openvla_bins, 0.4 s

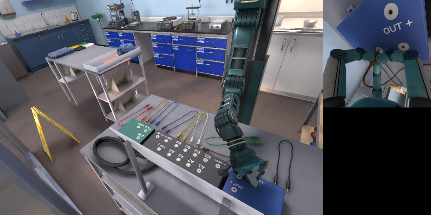R 338 266 591, 51 81 27, 18 -41 89, 8, tips 0 -14 136, 6 4 134, -13 7 137. Base. Camera 1503, -12 -79 -60

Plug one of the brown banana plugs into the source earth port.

128 128 128 132 125 131 0 128 128 128 128 128 128 128 128 128 128 128 128
